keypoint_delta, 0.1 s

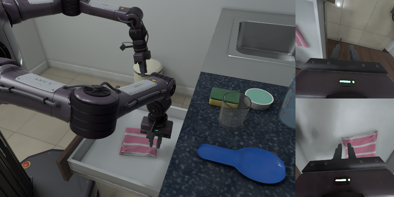R 21 687 565, -5 100 1, -98 -6 21, 18. L -26 623 982, 12 99 -12, 23 9 97, 31. Camera 1348, -1 63 78, 100 1 0

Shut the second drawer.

R500478500 L500478500500499499500499499
